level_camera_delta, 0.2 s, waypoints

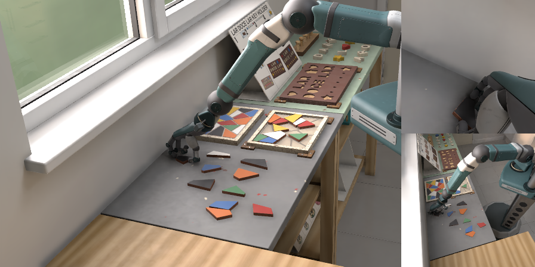R -126 869 1582, -15 97 -18, -79 0 62, 30, tips 16 16 107, 16 78 107, 6 44 74. Base. Camera 866, -4 44 90, 100 8 0

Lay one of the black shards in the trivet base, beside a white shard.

R501500500500500500496t501504500i500496500m500500500 B500500500
